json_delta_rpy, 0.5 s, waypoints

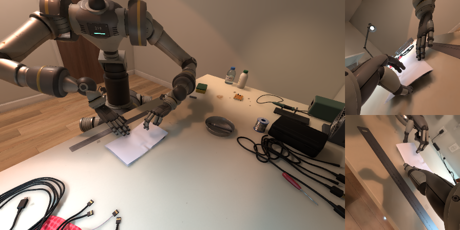R 526 66 737, -4 -7 -100, 48 87 -8, 25, tips 46 87 62, 22 120 82, 4 130 85, -15 123 80, -34 103 71. L 561 238 768, 36 -35 -87, -62 61 -50, 46, tips 12 -10 104, 20 -69 106, 5 -68 105, -8 -34 56, -18 -33 50. Camera 1106 242 1202, -82 13 -56, 10 99 7

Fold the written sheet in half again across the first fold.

{"right": {"position": {"x": -0.2, "y": -2.2, "z": -3.6}, "rotation": {"roll": -1.6, "pitch": 0.7, "yaw": -0.2}, "grip": 0.13, "thumb": {"thumb_x": 0.0, "thumb_y": -0.1, "thumb_z": 0.1}, "index": {"index_x": 0.0, "index_y": -0.1, "index_z": 0.1}, "middle": {"middle_x": -0.1, "middle_y": -13.1, "middle_z": 12.2}, "ring": {"ring_x": 0.1, "ring_y": -0.3, "ring_z": 0.6}, "little": {"little_x": -0.1, "little_y": 0.1, "little_z": -0.1}}, "left": {"position": {"x": 0.2, "y": 2.0, "z": 6.0}, "rotation": {"roll": 0.0, "pitch": 0.0, "yaw": 0.1}, "grip": 0.42, "thumb": {"thumb_x": 0.1, "thumb_y": -6.0, "thumb_z": 0.0}, "index": {"index_x": 0.0, "index_y": 6.2, "index_z": 0.0}, "middle": {"middle_x": 0.0, "middle_y": 5.6, "middle_z": 0.0}, "ring": {"ring_x": -0.1, "ring_y": -0.1, "ring_z": -0.9}, "little": {"little_x": 0.1, "little_y": -0.1, "little_z": -0.4}}}
